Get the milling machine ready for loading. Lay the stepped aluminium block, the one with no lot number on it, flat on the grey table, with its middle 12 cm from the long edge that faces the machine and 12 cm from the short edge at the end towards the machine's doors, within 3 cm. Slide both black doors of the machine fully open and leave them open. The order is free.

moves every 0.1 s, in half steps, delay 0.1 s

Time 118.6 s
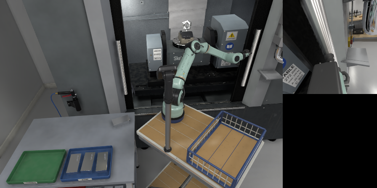C537 R714696628592501539539500408040e582663599

R519498502
R525498502
R528498501
R530498502
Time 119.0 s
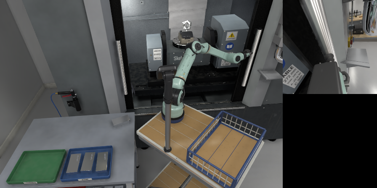C537 R717696628592501539539500408040e584664599

R529500504
R527500503
R523500502
R523500503
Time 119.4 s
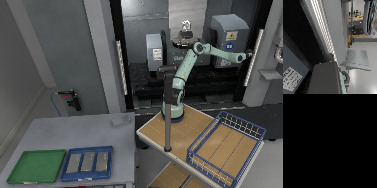C537 R721696628592501539539500408040e588667598

R523498503
R524498504
R527498503
R531498503
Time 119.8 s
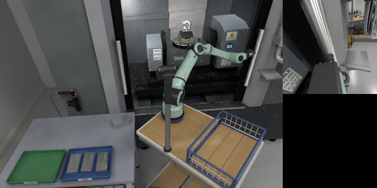C537 R722696628592501539539500408040e588667598

R534498502
hold
R534498502
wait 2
R526498500
R519498497
R505498493
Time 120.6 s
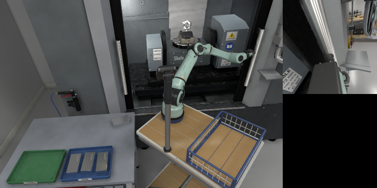C537 R721696628592501539539500408040e588667598

R488498488
R466496483
R449496477
R437494470
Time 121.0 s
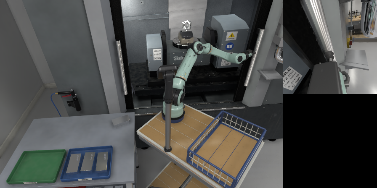C537 R717696625592501539539500408040e583661597

R430494465
R430494461
R433496458e453458488
R436496457
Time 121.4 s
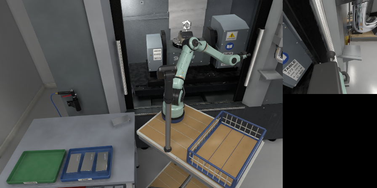C537 R702695618592501539539500408040e572650594

R437496455
R440494452
R442492453
R446490454
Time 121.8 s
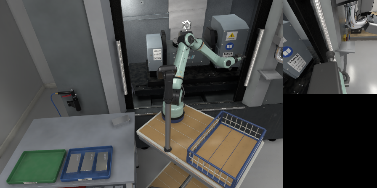C537 R688695608592501539539500408040e564641589

R453492458
R461494463
R467496470
R476496476
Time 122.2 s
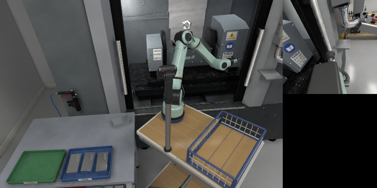C537 R679694601592501539539500408040e559636584

R486496483
R493496490
hold
hold
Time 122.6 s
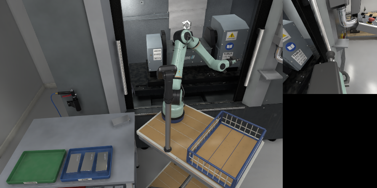C537 R675693597592501539539500408040e557633582

hold
hold
hold
hold
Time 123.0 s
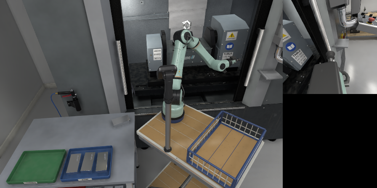C537 R675693597592501539539500408040e558633582

hold
hold
hold
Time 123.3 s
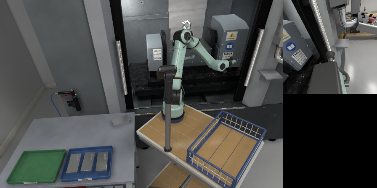C537 R675693598592501539539500408040e558633582

hold
hold
hold
hold
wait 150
done
